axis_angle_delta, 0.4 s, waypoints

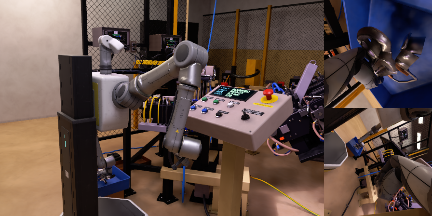R 193 -478 737, 55 20 -81, 10 95 30, 0, tips 23 48 87, 19 52 135, 7 47 80, -11 43 71. L 257 552 244, -46 70 -54, -85 -18 50, 8, tips 16 -32 132, 20 -64 133, 8 -49 67, -11 -47 60. Camera -591 -1315 1234, 60 77 -21, 79 -61 2

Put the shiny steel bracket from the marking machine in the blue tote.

right position: 0.0 0.0 0.0; rotation: 0.88 -0.48 -0.05 0.1; thumb: 0.0 0.1 0.1; index: 0.0 0.0 0.0; middle: 0.0 0.0 0.1; ring: 0.0 0.0 0.0
left position: 0.1 -0.2 -4.1; rotation: -0.26 -0.37 -0.89 0.8; gripper: 0.0; thumb: 0.3 -3.2 -1.4; index: 0.1 1.8 -0.6; middle: -0.2 0.0 0.1; ring: 0.0 0.0 0.0
